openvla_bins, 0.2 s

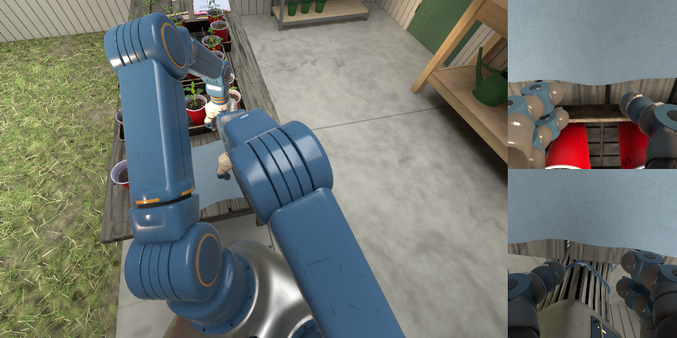R -50 11 733, -1 53 85, 96 -24 15, 49, tips 0 -37 116, 15 35 117, -15 35 117. L -111 -166 842, -1 53 85, -96 23 -15, 49, tips 0 37 116, 15 -35 118, -15 -35 118. Camera 1521, 0 -53 -85

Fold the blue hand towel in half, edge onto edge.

127 133 136 128 129 130 112 128 128 128 128 128 128 128 128 128 128 131 138 128 128 128 111 128 128 128 128 128 128 128 128 128
